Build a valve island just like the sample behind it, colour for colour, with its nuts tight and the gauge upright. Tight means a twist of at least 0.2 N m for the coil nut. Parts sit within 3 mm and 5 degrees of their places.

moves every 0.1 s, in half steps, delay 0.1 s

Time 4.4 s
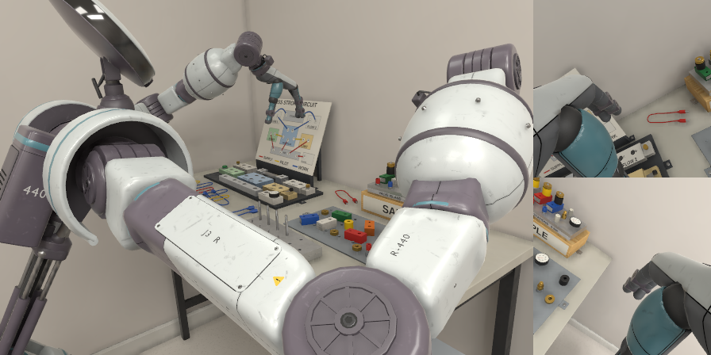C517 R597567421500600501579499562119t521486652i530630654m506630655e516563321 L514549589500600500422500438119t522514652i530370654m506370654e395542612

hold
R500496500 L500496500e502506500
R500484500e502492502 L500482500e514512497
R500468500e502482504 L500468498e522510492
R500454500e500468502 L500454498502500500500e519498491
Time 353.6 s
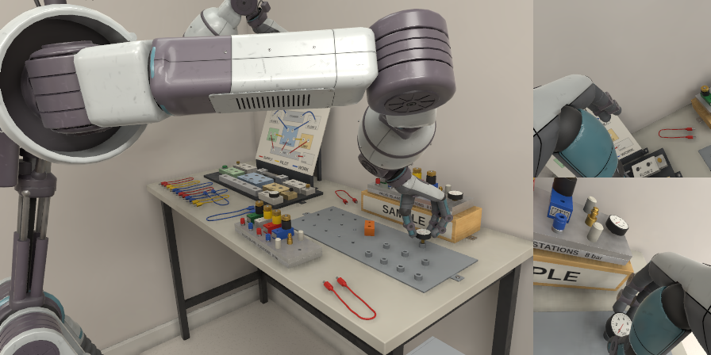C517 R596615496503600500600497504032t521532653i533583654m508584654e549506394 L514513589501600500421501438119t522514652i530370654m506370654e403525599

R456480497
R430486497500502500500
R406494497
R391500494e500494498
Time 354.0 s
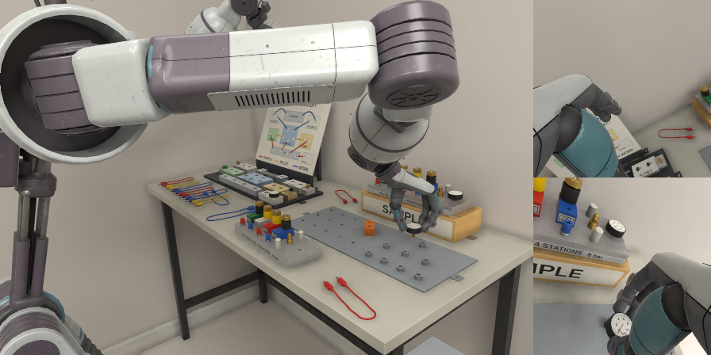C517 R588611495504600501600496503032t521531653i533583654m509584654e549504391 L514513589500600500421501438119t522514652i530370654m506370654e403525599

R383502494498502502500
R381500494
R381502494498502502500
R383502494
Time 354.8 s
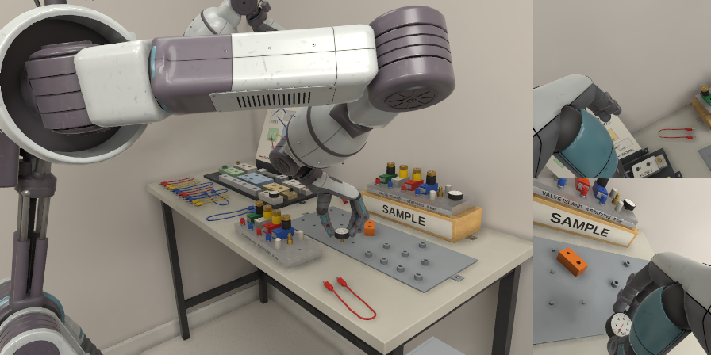C517 R539611492504600501600496501032t521531653i533583654m509583654e549506397 L514513589500600500421501438119t522514652i530370654m506370654e403525599

R398500497e500518554
R417504496
R446502498
R472502498
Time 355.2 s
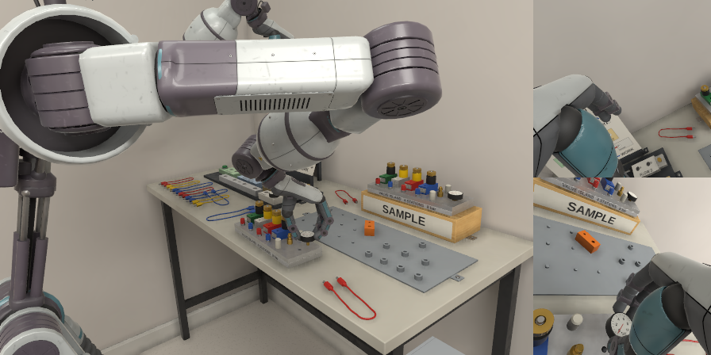C517 R516611491504600500600496499032t521531653i533583654m509583654e549510408 L514513589500600500421501438119t522514652i530370654m506370654e403525599

R488502499
hold
hold
hold
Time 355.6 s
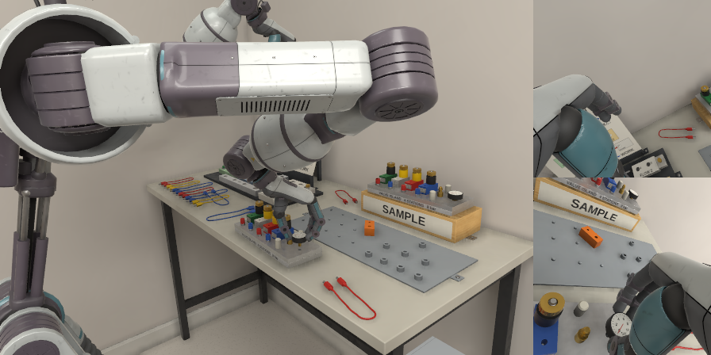C517 R514611491503600500600497499032t521531653i533583654m509583654e549511409 L514513589500600500421501438119t522514652i530370654m506370654e403525599

hold
R498506504498498500500
R496510504496498500500
R498510502
R500506502
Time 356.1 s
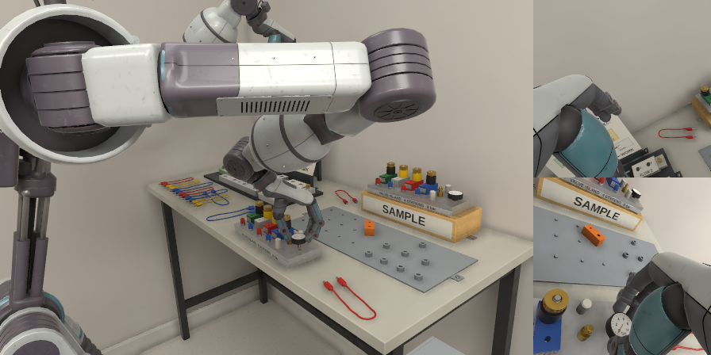C517 R513612491503600498600497500032t521531653i533583654m509583654e549511411 L514513589500600500421501438119t522514652i530370654m506370654e403525599

R500504500t500514497
hold
hold
hold
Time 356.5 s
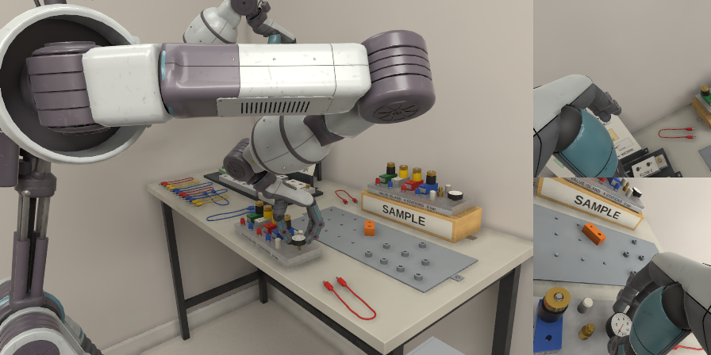C517 R513613491503600498600497500031t521531653i533583654m509584654e549512411 L514513589501600500421501438119t522514652i530370654m506370654e403525599

hold
R502502500
R502504500
R504506498
R502508498
R500508500
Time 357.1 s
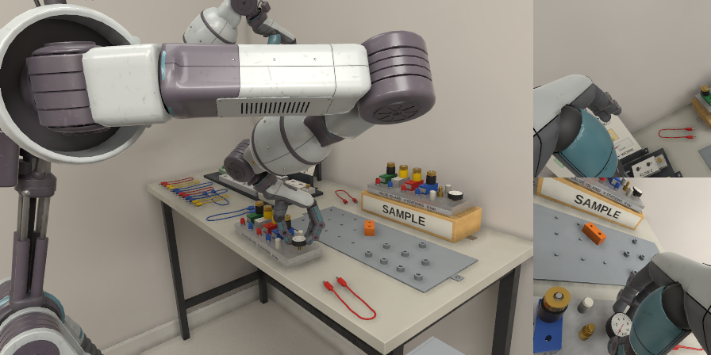C517 R514614491503600498600497500031t521531653i533583654m509584655e549512411 L514513589500600500421501438119t522514652i530370654m506370654e403525599

hold
hold
hold
R500500500t501517496i499493499m500492497
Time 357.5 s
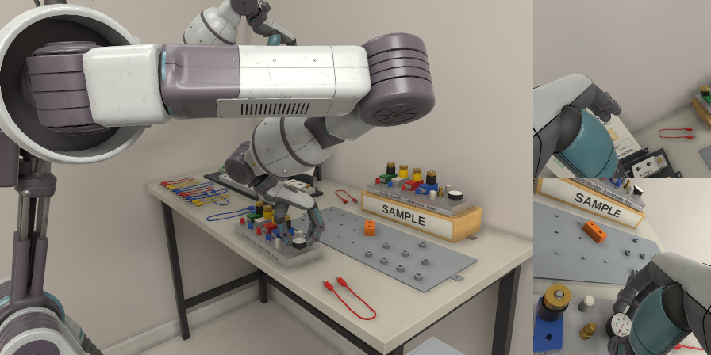C517 R514615491503600498600497500031t521531653i533583654m509584655e549513411 L514513589500600500421501438119t522514652i530370654m506370654e403525599

R498504500t502520495i499491498m500490497
R498510500t502521495
R500514500t502522494i499490497m499489496
R500516500
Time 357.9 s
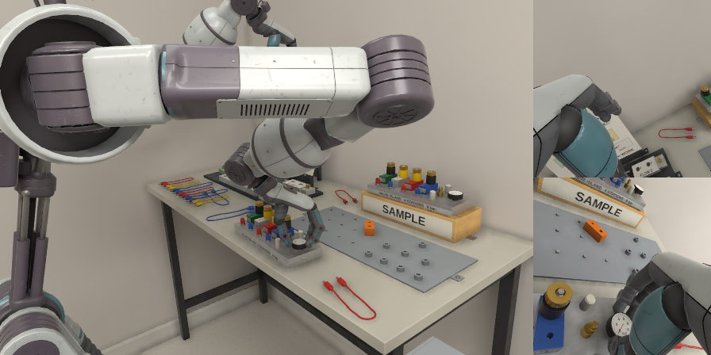C517 R514616491503600498600497500031t521532653i533583654m509583655e549514412 L514513589501600500421501438119t522514652i530370654m506370654e403525599

R500520498
R500520498
hold
hold
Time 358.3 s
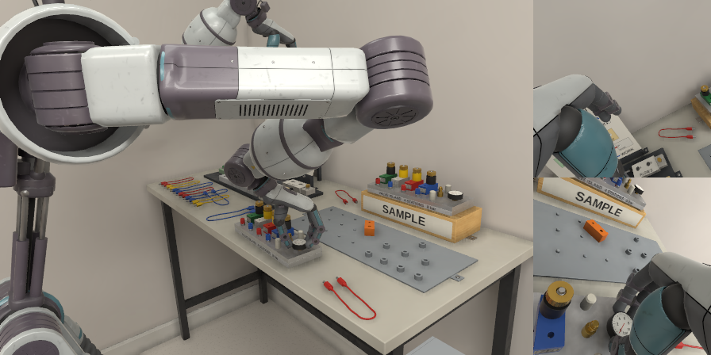C517 R514617491503600498600497500030t520532653i534583654m508583654e549514412 L513513589501600500421501438119t522514652i530370654m506370654e403525599

hold
R500510498
R500502498
R500500500
R500498500
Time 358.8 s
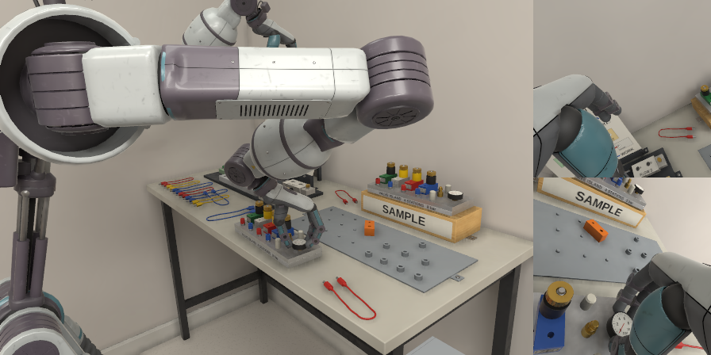C517 R514616491503600498600497500031t520532653i534583654m508584654e549514412 L514513589500600500421500438119t522514652i530370654m506370654e403525599

hold
R500498500
hold
hold
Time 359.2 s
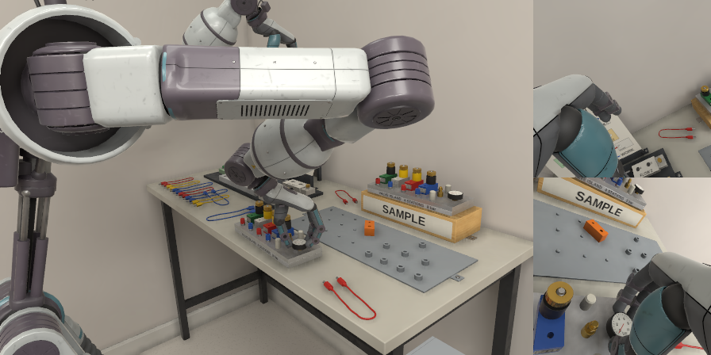C517 R514616491503600498600497500031t520532653i534583654m508584654e549514412 L514513589501600500421501438119t522514652i530370654m506370654e403525599

R500500500t502516496i499492498m500492497
Rt501505499i500497499m500497499
Rt500499500i500501500m500501500
hold
Ri500501500m500501500
R500498498t500499500i500501500m500501500
R500486498t500498500i500503500m500503500
R502470498t500496500i500504500m500504500
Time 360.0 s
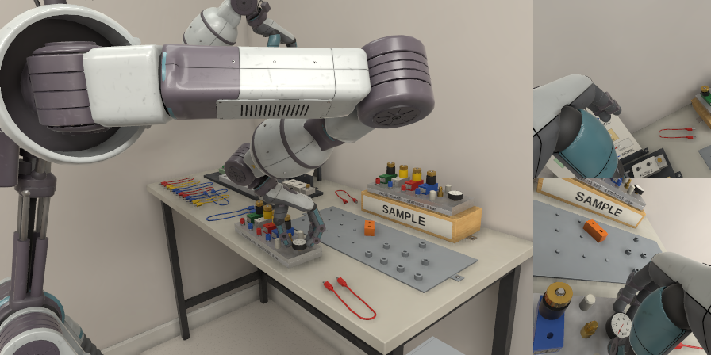C517 R514615491503600498600497500036t520529653i534586654m508586654e549513411 L514513589500600500421501438119t522514652i530370654m506370654e403525599

R513444491500496500500i500503500m500503500
R529424480500492500500t501498500e502438440
R549410462500484502500i500501500
R566408445500476504500
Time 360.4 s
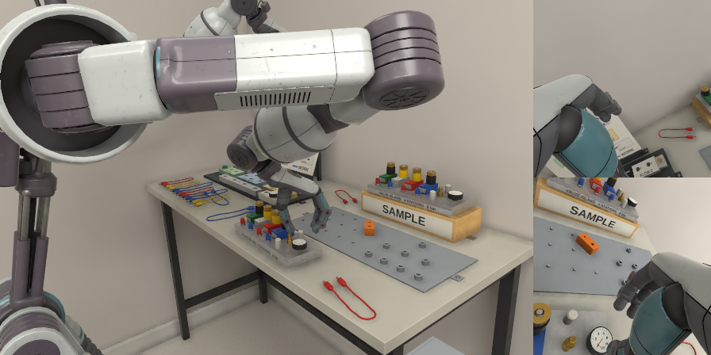C517 R518603489503600498600497505042t520526653i534589654m508589655e549506404 L514513589501600500421501438119t522514652i530370654m506370654e403525599

R580410436502472504500
R584414434502472504500m501501500
R582428436502474502500
R574444443502474502500e441494354
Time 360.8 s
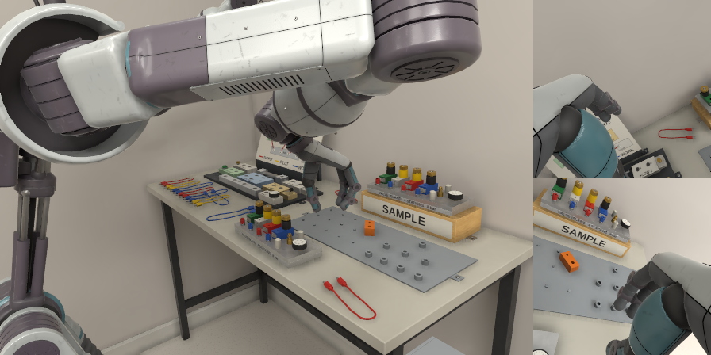C517 R534584475501600499597499524043t521526653i534589654m509590655e543494369 L514513588501600500421501438119t522514652i530370654m506370654e403525599

R557468458500480502500
R536486475500488502500
R519498489
R508502495
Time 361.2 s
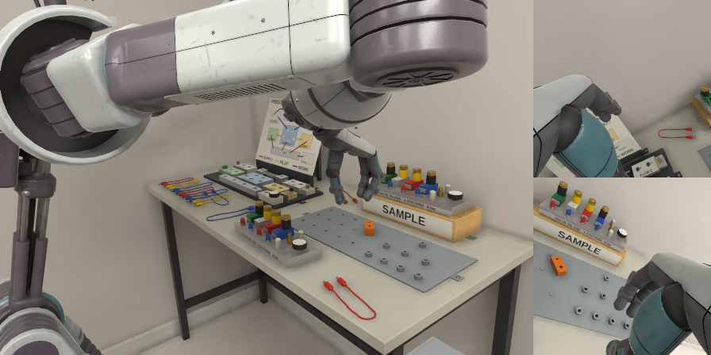C517 R545578467499600500593501537043t521526653i534589654m509590655e533494345 L514513589501600500421501438119t522514652i530370654m506370654e403525599

hold
hold
hold
hold
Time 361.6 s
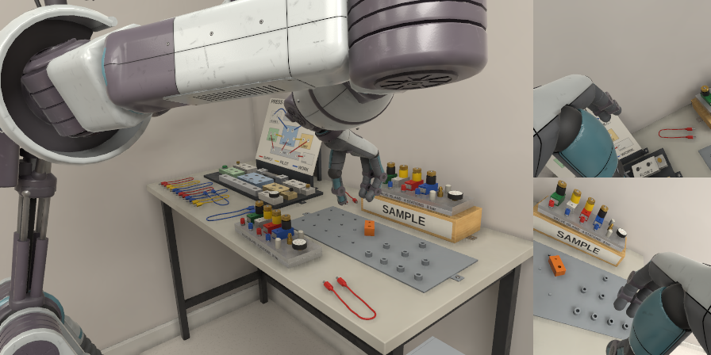C517 R545578467500600500593500536043t521526653i534589654m509590655e533494345 L514513589501600500421501438119t522514652i530370654m506370654e403525599

hold
hold
hold
hold
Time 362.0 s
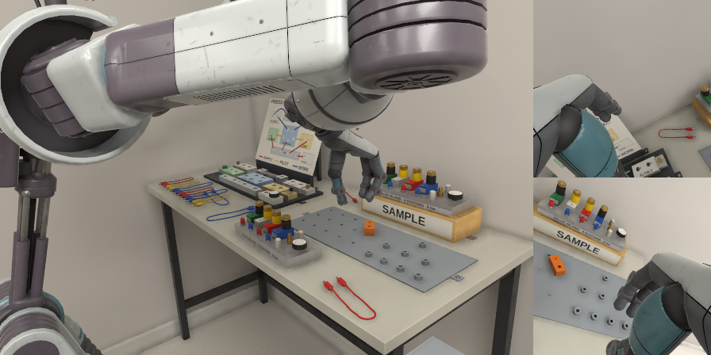C517 R545578467500600500593500536043t521526653i534589654m509590655e533494345 L514513589500600500421501438119t522514652i530370654m506370654e403525599

done
